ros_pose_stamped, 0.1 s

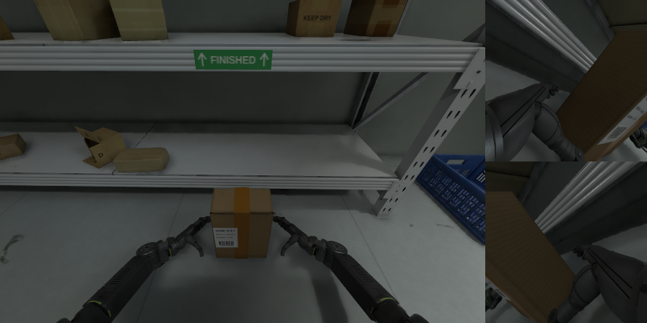R 541 -119 76, -7 98 -20, 99 8 6, 81, tips 13 -31 89, 17 110 90, 3 111 91, -10 111 88, -26 104 71. L 538 123 78, -5 -98 -20, -100 6 -6, 81, tips 13 31 89, 17 -110 90, 3 -110 91, -11 -111 88, -26 -104 71. Base. Head 0 37. Camera 139 0 717, 80 0 -60, 0 -100 0
right_pose: {position: {x: 0.5405, y: -0.1191, z: 0.0762}, orientation: {x: -0.511, y: -0.582, z: -0.446, w: 0.449}}
right_gripper: {position: 0.0806}
right_thumb: {thumb_x: 0.0127, thumb_y: -0.0312, thumb_z: 0.0890}
right_index: {index_x: 0.0173, index_y: 0.1098, index_z: 0.0902}
right_middle: {middle_x: 0.0033, middle_y: 0.1106, middle_z: 0.0906}
right_ring: {ring_x: -0.0103, ring_y: 0.1110, ring_z: 0.0877}
right_little: {little_x: -0.0255, little_y: 0.1043, little_z: 0.0710}
left_pose: {position: {x: 0.5379, y: 0.1232, z: 0.0777}, orientation: {x: 0.517, y: -0.576, z: 0.449, w: 0.446}}
left_gripper: {position: 0.0806}
left_thumb: {thumb_x: 0.0126, thumb_y: 0.0315, thumb_z: 0.0886}
left_index: {index_x: 0.0173, index_y: -0.1104, index_z: 0.0898}
left_middle: {middle_x: 0.0033, middle_y: -0.1104, middle_z: 0.0908}
left_ring: {ring_x: -0.0105, ring_y: -0.1111, ring_z: 0.0877}
left_little: {little_x: -0.0256, little_y: -0.1044, little_z: 0.0709}
base: {forward: 0.0000, left: 0.0000, turn_left: 0.000}
head: {pan: 0.001, tilt: 0.640}

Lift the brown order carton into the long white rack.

right_pose: {position: {x: 0.5408, y: -0.1162, z: 0.0704}, orientation: {x: -0.472, y: -0.613, z: -0.446, w: 0.451}}
right_thumb: {thumb_x: 0.0127, thumb_y: -0.0314, thumb_z: 0.0888}
right_index: {index_x: 0.0172, index_y: 0.1099, index_z: 0.0901}
right_middle: {middle_x: 0.0034, middle_y: 0.1106, middle_z: 0.0905}
right_ring: {ring_x: -0.0103, ring_y: 0.1112, ring_z: 0.0876}
right_little: {little_x: -0.0255, little_y: 0.1053, little_z: 0.0696}
left_pose: {position: {x: 0.5381, y: 0.1203, z: 0.0729}, orientation: {x: 0.478, y: -0.607, z: 0.449, w: 0.448}}
left_thumb: {thumb_x: 0.0125, thumb_y: 0.0316, thumb_z: 0.0882}
left_index: {index_x: 0.0173, index_y: -0.1106, index_z: 0.0897}
left_middle: {middle_x: 0.0029, middle_y: -0.1112, middle_z: 0.0904}
left_ring: {ring_x: -0.0104, ring_y: -0.1111, ring_z: 0.0877}
left_little: {little_x: -0.0258, little_y: -0.1049, little_z: 0.0700}
base: {forward: 0.0000, left: 0.0001, turn_left: 0.000}
